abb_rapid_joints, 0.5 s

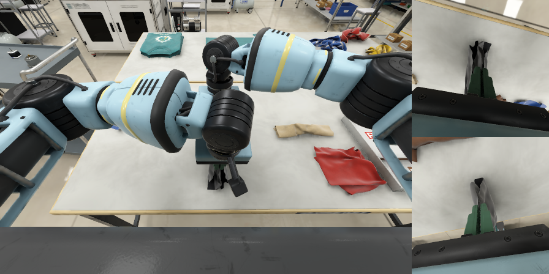R joints 113 13 -94 76 -79 91 63, 511 -36 978, -16 0 -99, 0 -100 0, 4. L joints 106 8 -87 114 77 -97 104, 365 -35 978, 17 0 -99, 0 100 0, 2. Torso joints 452. Base. Head 0 52. Camera 162 0 1360, 62 0 -79, 0 -100 0
T_ROB_R: MoveAbsJ [113.0,12.8,-93.8,76.1,-79.2,91.1,63.2], vmax, fine, tool0;
T_ROB_R: g_MoveTo 3.9;
T_ROB_L: MoveAbsJ [106.2,8.0,-86.8,113.5,77.0,-96.7,104.4], vmax, fine, tool0;
T_ROB_L: g_MoveTo 2.5;
Set_torso [451.9];
Set_base [0.0,0.0,0.0];
Set_head [0.0,52.0];

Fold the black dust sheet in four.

T_ROB_R: MoveAbsJ [113.0,12.8,-93.8,76.1,-79.1,91.1,63.1], vmax, fine, tool0;
T_ROB_R: g_MoveTo 0.0;
T_ROB_L: MoveAbsJ [106.2,8.0,-86.8,113.4,77.0,-96.8,104.4], vmax, fine, tool0;
T_ROB_L: g_MoveTo 0.0;
Set_base [2.3,-30.4,-0.1];
Set_head [-0.1,52.0];
